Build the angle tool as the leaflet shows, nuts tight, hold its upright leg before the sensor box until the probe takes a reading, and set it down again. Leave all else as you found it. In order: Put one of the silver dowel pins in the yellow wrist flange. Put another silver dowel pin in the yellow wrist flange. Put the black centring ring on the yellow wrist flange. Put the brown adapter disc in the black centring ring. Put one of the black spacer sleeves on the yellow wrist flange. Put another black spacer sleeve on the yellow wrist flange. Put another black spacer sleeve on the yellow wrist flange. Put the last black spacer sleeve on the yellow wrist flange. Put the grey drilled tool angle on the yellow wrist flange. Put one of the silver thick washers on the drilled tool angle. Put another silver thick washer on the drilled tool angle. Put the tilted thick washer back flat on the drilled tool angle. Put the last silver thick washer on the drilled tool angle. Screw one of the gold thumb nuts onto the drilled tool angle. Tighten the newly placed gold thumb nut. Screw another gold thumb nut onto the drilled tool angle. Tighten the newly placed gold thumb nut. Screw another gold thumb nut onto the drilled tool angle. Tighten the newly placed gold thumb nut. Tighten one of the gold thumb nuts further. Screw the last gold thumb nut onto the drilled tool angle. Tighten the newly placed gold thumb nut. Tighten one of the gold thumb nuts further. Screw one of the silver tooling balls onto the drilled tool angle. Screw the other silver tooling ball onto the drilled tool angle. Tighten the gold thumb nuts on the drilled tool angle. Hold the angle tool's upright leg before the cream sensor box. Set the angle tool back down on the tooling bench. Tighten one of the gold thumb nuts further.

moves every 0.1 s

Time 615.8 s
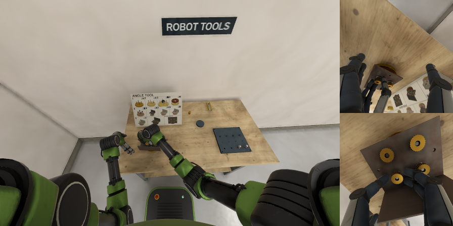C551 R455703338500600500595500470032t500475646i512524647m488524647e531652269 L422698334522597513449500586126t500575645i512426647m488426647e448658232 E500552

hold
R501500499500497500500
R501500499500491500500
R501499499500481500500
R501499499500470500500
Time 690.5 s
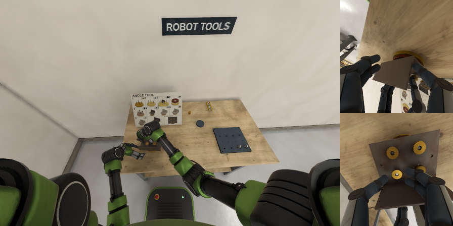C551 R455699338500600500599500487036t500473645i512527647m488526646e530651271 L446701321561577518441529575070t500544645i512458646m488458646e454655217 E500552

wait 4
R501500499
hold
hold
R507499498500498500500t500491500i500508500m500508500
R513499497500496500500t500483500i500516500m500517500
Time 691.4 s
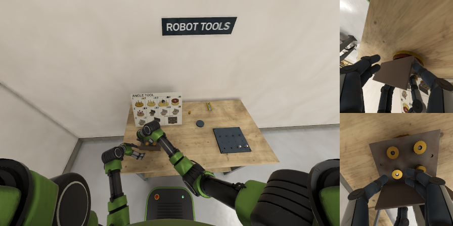C551 R455699338500600500599500488039t500472646i512528647m488528646e530651271 L446701321561577518441529575070t500544645i512458646m488458647e454655217 E500552

R523499496500492500500t500476500i500523500m500524500
R530499495500490500500t500474500i500526500m500527500
R535500495500489500500t500474500i500527500m500527500
R535500494500489500500t500479500i500522500m500521500
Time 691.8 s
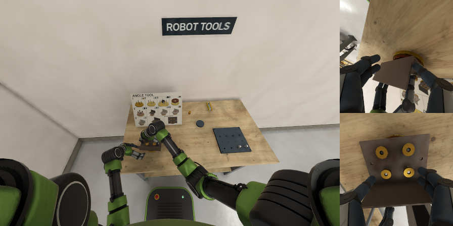C551 R463699337500600500600500497100t500441646i512558647m488558647e534653269 L446701321561577518441529575070t500544645i512458646m488458646e454655217 E500552

R532501495500492500500t500486500i500515500m500515500
R526503496500494500500t500491499i500508499m500508499
R520504497
R514504497
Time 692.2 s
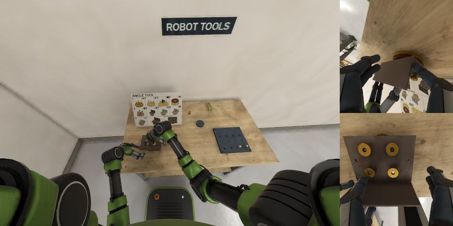C551 R472699336500600500600500505126t500426645i512573647m488573647e539655266 L446700321561577518441529575070t500544645i512458646m488458646e454655217 E500552

R509502498i500501500
hold
hold
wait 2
R500503499
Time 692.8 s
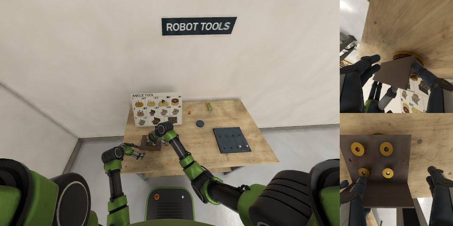C551 R474700335500600500600500505126t500425645i512574647m488574646e540655265 L446700321561577518441529575070t500544645i512458646m488458646e454655217 E500552

R500506498
R499507498
R497506499
R494504500
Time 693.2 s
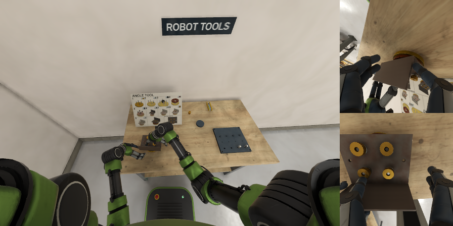C551 R474702335499600500600501505126t500425645i512574647m488574646e540655265 L446700321561578518441529575070t500544645i512458646m488458646e454655218 E500552

R491503502
R491503505
R493503508t500499500
R497503510
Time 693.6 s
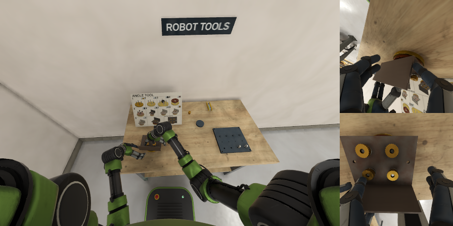C551 R471702337499600500600501505126t500424645i512574647m488574646e538654267 L446701321561578518441529575070t500545645i512458646m488458646e453655218 E500552

R501502512t500501501
R505501512t500503502
R508500511t500505502
R510500508t500506503
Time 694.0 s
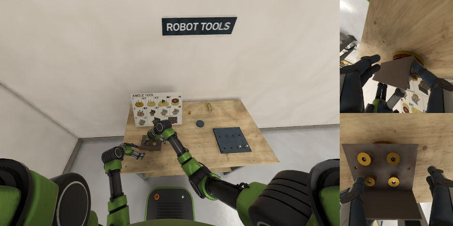C551 R472702340499600500600501505126t500420644i512574647m488574646e537653269 L446701321561577518441529575070t500545645i512458646m488458646e454655218 E500552

R512501505t500507503
R513501501t500508503
R513501498t500509504
R513500494t500509504
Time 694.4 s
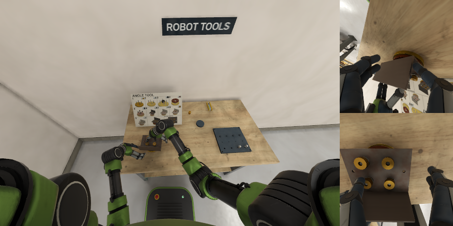C551 R474702342499600500600501505126t500421644i512574647m488574646e538654269 L446701321561577518441529575070t500545645i512458646m488458647e454655217 E500552

R512500492t500509504
R511501489t500509503
R508502488t500508503
R505502487
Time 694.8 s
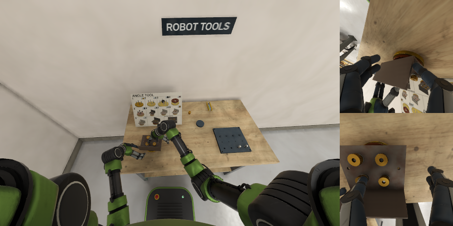C551 R477701340498600501600502505126t500427646i512574647m488574646e540655267 L446700321561577518441529575070t500545645i512458646m488458646e454655218 E500552

R501502487
R497503487
R494503488t500501500
R491504490t500499499
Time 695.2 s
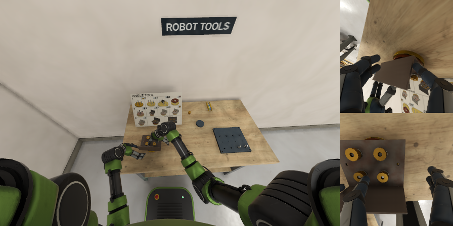C551 R477701337498600501600502504126t500431648i512574647m488574646e541655264 L446700321561578518441529575070t500545645i512458646m488458646e453655217 E500552

R489504491t500497499
R488505494t500495498
R488506497t500492497
R489505502t500492497
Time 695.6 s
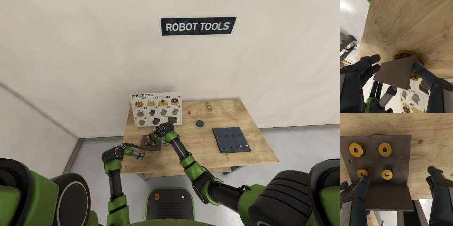C551 R473701336498600501600502505126t500430647i512574647m488574646e540655265 L446700321561578518441529575070t500545645i512458646m488458646e453655218 E500552

R491504505t500493497 Lt500499500
R493503507t500495498
R496503509
R498502510
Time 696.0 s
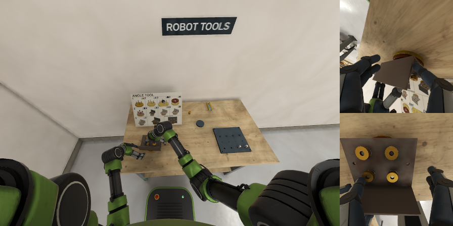C551 R471702338498600500600502505126t500422644i512574647m488574646e538654267 L446700321561578518441529575070t500544645i512458646m488458646e454655218 E500552

R502501510t500501501
R506500509t500503502
R509499507t500505503
R511499504t500506503
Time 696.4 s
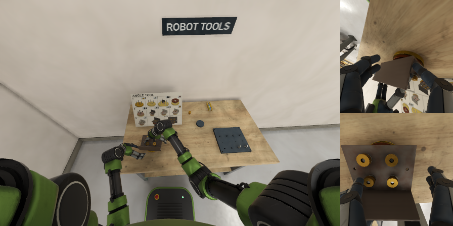C551 R472702341499600500600501505126t500419643i512574647m488574646e538653269 L446701321561577518441529575069t500544645i512458646m488458647e454655217 E500552

R512500501t500507504
R513501498t500508504
R513502495t500509504
R511502492t500510504
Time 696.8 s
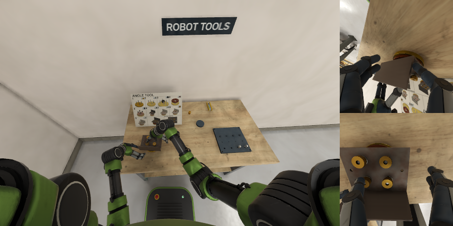C551 R475702341499600500600501505126t500421644i512574647m488574646e539654269 L446700321561577518441529575069t500544645i512458646m488458646e454655218 E500552

R509502490
R507502488t500509503
R505503488
R502503487
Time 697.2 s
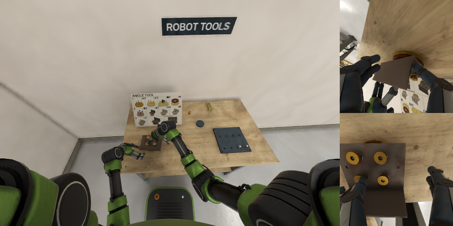C551 R477702339498600501600502505126t500425646i512574647m488574646e541655266 L446701321561577518441529575069t500544645i512458646m488458647e454655218 E500552

R498504487t500506502
R493503487
R490504488t500502501
R489504491t500499500
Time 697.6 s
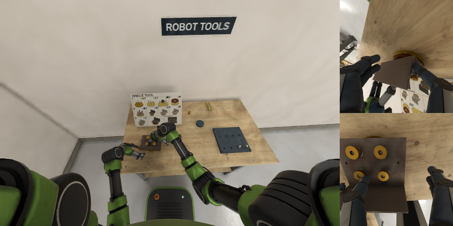C551 R476701336498600501600502504125t500431648i512574647m488574646e541656264 L446700321561578518441529575069t500544645i512458646m488458646e453655218 E500552

R491504494t500497499
R494502497t500495498
R496500498t500493497 Lt500500501
Rt500492497
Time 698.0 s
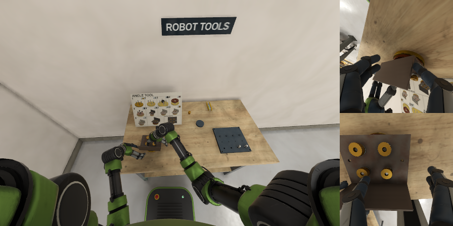C551 R474701335498600500600502505126t500430647i512574647m488574646e540655264 L446700321561578518441529575070t500544645i512458646m488458646e453655218 E500552

R498499499t500493497
Rt500495498
Rt500496499
Lt500500499
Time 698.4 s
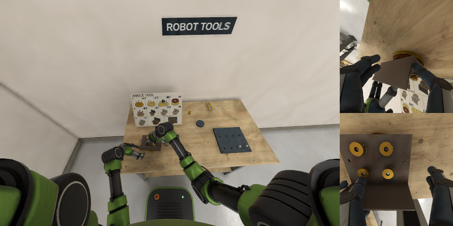C551 R474701335500600500600500505126t500422644i512574647m488574646e540655265 L446700321561577518441529575069t500544646i512458646m488458646e454655217 E500552

Rt500499500
Rt500501500
Rt500503501
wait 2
R499495499t500510501i500491500m500491500
R496490500t500513501i500488500m500487500
R489488502500499500500t500512500i500489500m500488500
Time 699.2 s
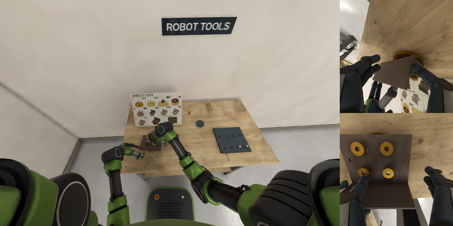C551 R474700335500600500600500505117t500432646i512566647m488565647e540655265 L446700321561577518441529575069t500544645i512458646m488458646e454655217 E500552

R482489504500498500500t500511500i500490500m500489500
R477492504500496500500t500511500i500489500m500488500
R474495504500495500500t500511500i500489500m500488500
R474497504500493500500t500511500i500490500m500488500
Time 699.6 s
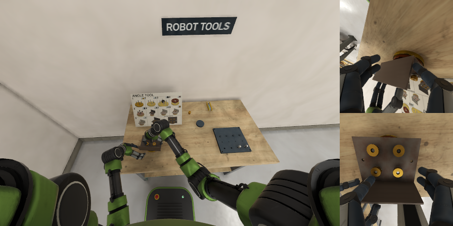C551 R467697337500600500600500508089t500446646i512553647m488551647e536653269 L446700321561578518441529575069t500544645i512458646m488458646e454655217 E500552

R475498504500491500500t500511500i500489500m500488500
R477500503500487500500t500511500i500489500m500488500
R478501501500483500500t500511500i500489500m500488500
R480502499500480500500t500511500i500488500m500488500
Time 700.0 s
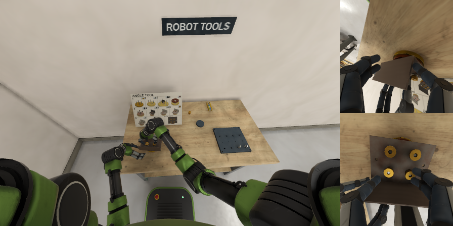C551 R459697338500600500598500521063t500459646i512540647m488537647e530650274 L446700321561578518441529575069t500544645i512458646m488458646e454655217 E500552

R484502498500479500500t500512500i500488500m500488500
R489504498500482501500t500512500i500488500m500489500
R495506498500487501500t500511500i500489500m500495500
R499506498500492501500t500506500i500494500m500496500
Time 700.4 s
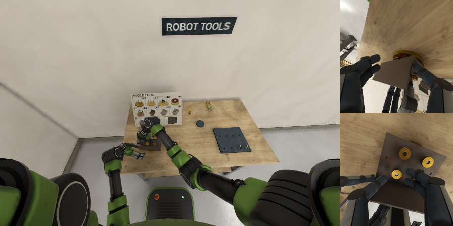C551 R455699337500600500592500540035t500473646i512526647m488524647e526647278 L446701321561577518441529575069t500544645i512458646m488458646e454655217 E500552

Rt500504499i500497499m500497499
R501501499i500498500m500498500
hold
Ri500499500
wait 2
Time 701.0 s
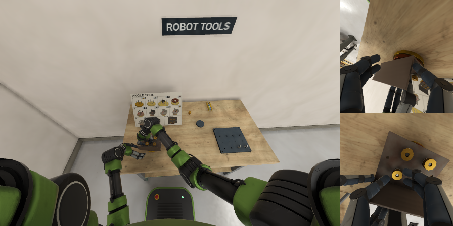C551 R455700337500600500590500543028t500477645i512522647m488522647e526647278 L446701321561577518441529575069t500544645i512458646m488458646e454655217 E500552

R501500499
R501501499
R502504498
R502506498
R502509498
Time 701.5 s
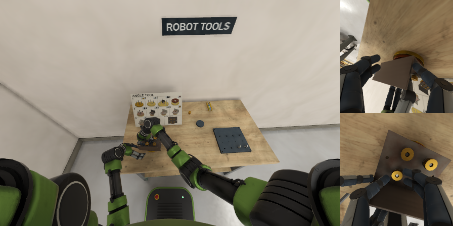C551 R455701337500600500590500543028t500477645i512522647m488522647e526647278 L446700321561577518441529575069t500544645i512458646m488458646e454655217 E500552

R501509499
R501508499
R501505499
hold
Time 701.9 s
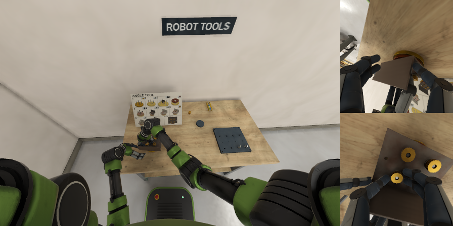C551 R455704337500600500590500543028t500477645i512522647m488522647e526647278 L446700321561577518441529575069t500544645i512458646m488458646e454655217 E500552

R501501499
hold
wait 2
Rt500503501i500495500m500496500
Rt500504501m500495500
